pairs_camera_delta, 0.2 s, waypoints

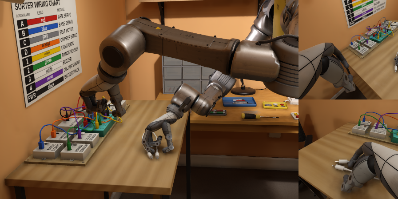R 32 182 1277, 4 96 -28, -100 4 0, 13, tips 16 30 122, 18 71 124, 7 47 81, -11 43 71. L -102 38 947, 20 81 55, 87 11 -48, 10, tips 17 -32 122, 18 -70 124, 7 -46 80, -11 -43 72. Base. Camera 545, -4 -96 -28

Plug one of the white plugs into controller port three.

R: position x=-2 y=+7 z=-18 rotation rx=+0.0 ry=+0.0 rz=-0.4 grip=-1 thumb thumb_x=+0 thumb_y=+0 thumb_z=+0 index index_x=+1 index_y=+0 index_z=+0 middle middle_x=+0 middle_y=+0 middle_z=+0 ring ring_x=+0 ring_y=+0 ring_z=+0 | L: position x=+0 y=+0 z=+0 rotation rx=+0.0 ry=+0.0 rz=+0.1 grip=-1 thumb thumb_x=+0 thumb_y=+0 thumb_z=+0 index index_x=+0 index_y=+1 index_z=+0 middle middle_x=+0 middle_y=+0 middle_z=+0 ring ring_x=+0 ring_y=+0 ring_z=+0 | base forward=+0 left=+0 turn_left=+0.0
